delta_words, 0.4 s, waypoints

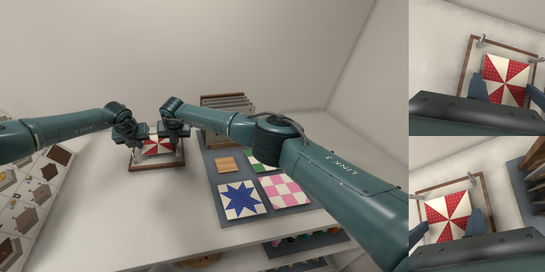R -116 451 547, -12 90 41, 99 7 14, 0. L -246 452 525, -1 90 43, 98 -7 16, 0. Base. Head -12 38. Camera 494, 0 61 79, 100 0 0

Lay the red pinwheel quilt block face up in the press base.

R left 10 down 2 near 6 tipleft 1 L right 9 down 3 near 1 cw 1 tipright 1 B500500500 E500500
